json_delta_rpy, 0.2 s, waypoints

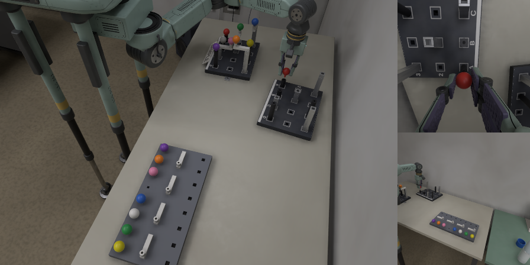R 724 174 106, 0 0 -100, -99 12 0, 27. Base. Camera 667 -814 876, -19 60 -78, 96 28 -1

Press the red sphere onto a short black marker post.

{"arm": {"position": {"x": 0.0, "y": -0.1, "z": -10.4}, "rotation": {"roll": -0.1, "pitch": 0.0, "yaw": 0.0}, "grip": 0.00}, "base": {"forward": 0.0, "left": -0.1, "turn_left": 0.0}}
